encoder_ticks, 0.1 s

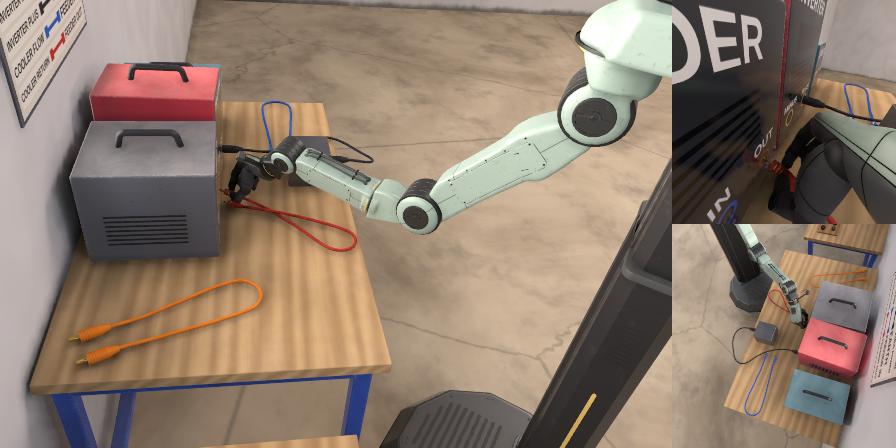R joints -4 33 65 -14 -55 63, 853 45 840, 34 35 -87, 70 -71 -1, 3, tips 24 39 128, 25 69 131, 8 54 76, -13 52 68. Torso joints 625. Base. Camera 38 995 1725, 36 -70 -61, -85 -52 8
2003,2426,2786,1887,1427,2763,3,24,39,128,25,69,131,8,54,76,-13,52,68,625,0,0,2048

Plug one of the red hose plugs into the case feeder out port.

2003,2429,2781,1887,1429,2764,0,24,43,127,26,65,129,8,54,76,-13,52,68,626,0,0,2048
